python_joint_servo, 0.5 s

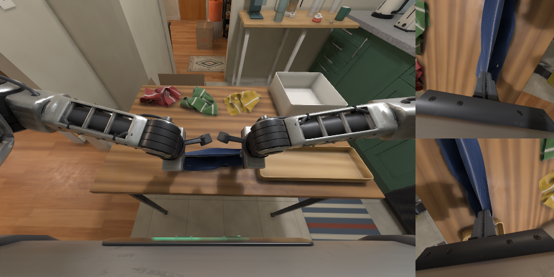R joints 77 41 -104 133 47 -84 8, 347 -122 924, 35 -1 -94, 94 -1 35, 2. L joints 79 33 -104 132 49 -87 13, 337 87 932, 35 0 -94, -94 1 -35, 2. Torso joints 475. Base. Head 0 54. Camera 113 0 1338, 58 0 -81, 0 -100 0
right.servo_j([1.348, 0.722, -1.807, 2.324, 0.823, -1.460, 0.146])
right.gripper.move(0.002)
left.servo_j([1.374, 0.581, -1.807, 2.312, 0.863, -1.515, 0.227])
left.gripper.move(0.002)
torso.move(0.475)
base.move(0.000, 0.000, 0.000)
head.move(0.000, 0.948)

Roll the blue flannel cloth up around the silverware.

right.servo_j([1.290, 0.697, -1.871, 2.413, 0.635, -1.543, 0.267])
right.gripper.move(0.005)
left.servo_j([1.316, 0.558, -1.885, 2.410, 0.675, -1.599, 0.358])
left.gripper.move(0.004)
